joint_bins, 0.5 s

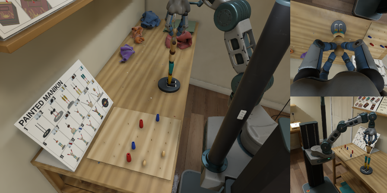R joints -24 -29 30 45 5 104 -99, 474 414 355, -1 2 -100, -84 54 2, 28, tips 0 -21 157, 23 0 158, 0 25 157, -23 0 157. Torso joints 591. Base. Camera -446 306 758, 70 20 -68, 28 -96 0

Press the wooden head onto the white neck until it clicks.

131 124 127 134 130 123 127 20 128 128 128 128 128 128 128 128 128 128 128 128 128 128 128 128
